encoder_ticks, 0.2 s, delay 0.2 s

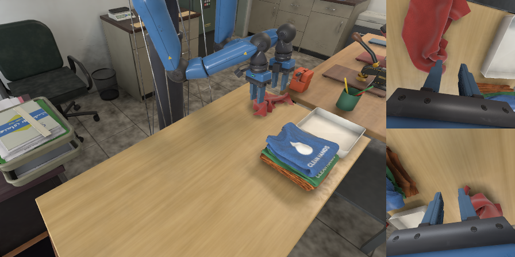R joints -47 12 105 -7 -110 -33, 394 88 128, 16 1 -99, -97 21 -15, 31. L joints 6 -7 127 2 -111 -95, 400 243 130, 16 -2 -99, 99 0 16, 34. Torso joints 724. Base. Camera 801 -631 650, -56 50 -66, 66 75 0
1512,2179,3243,1974,802,1669,31,2117,1968,3493,2071,786,966,34,724,0,0,2048

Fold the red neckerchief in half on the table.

1450,2190,3218,1961,805,1758,31,2210,1933,3517,2075,796,874,30,724,0,0,2048
